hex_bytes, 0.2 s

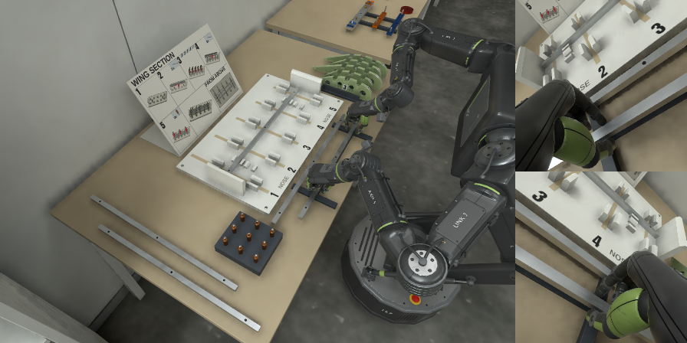R 354 869 886, 0 100 1, -86 0 52, 9, tips 15 30 125, 15 65 125, 6 43 74, -10 40 66, -21 39 59. L 198 869 622, -1 100 0, 86 1 -51, 9, tips 15 -30 124, 15 -64 126, 6 -43 74, -10 -40 66, -22 -39 60. Base. Camera 884, 0 78 62, 100 0 0

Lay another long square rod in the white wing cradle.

7F9806844800800800E968008008008008008008008008008008008008008008007FE801842800800800E65800800800800800800800800800800800800800800800800800800
